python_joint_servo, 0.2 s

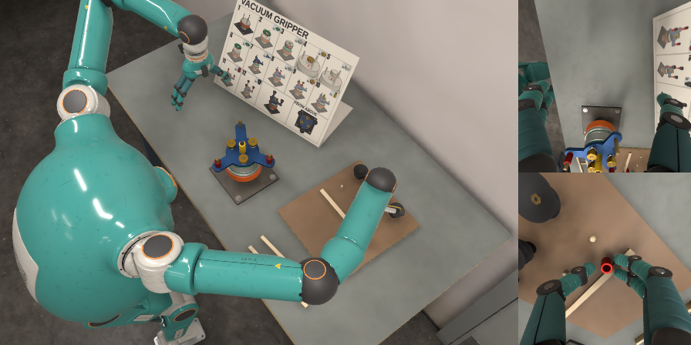R joints 105 69 -84 78 -80 82 -17, 588 -313 35, 0 0 -100, -67 -74 0, 26, tips 0 -22 145, 12 21 146, -12 21 146. L joints 126 85 -82 125 -65 90 72, 384 218 164, -1 0 -100, 100 9 -1, 126, tips 0 84 140, 12 -83 141, -12 -83 141. Torso joints 420. Base. Camera 63 -672 1284, 25 44 -86, 87 -50 0
right.servo_j([1.833, 1.203, -1.466, 1.358, -1.399, 1.434, -0.293])
right.gripper.move(0.026)
right.move_thumb(0.000, -0.022, 0.145)
right.move_index(0.012, 0.021, 0.146)
right.move_middle(-0.012, 0.021, 0.146)
left.servo_j([2.191, 1.484, -1.423, 2.187, -1.142, 1.571, 1.260])
left.gripper.move(0.126)
left.move_thumb(0.000, 0.084, 0.140)
left.move_index(0.012, -0.083, 0.141)
left.move_middle(-0.012, -0.083, 0.141)
torso.move(0.420)
base.move(0.000, 0.000, 0.000)

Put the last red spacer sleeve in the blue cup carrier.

right.gripper.move(0.018)
right.move_thumb(0.000, -0.017, 0.145)
right.move_index(0.012, 0.017, 0.146)
right.move_middle(-0.012, 0.017, 0.146)
left.move_thumb(0.000, 0.084, 0.141)
left.move_index(0.012, -0.082, 0.142)
left.move_middle(-0.012, -0.083, 0.142)
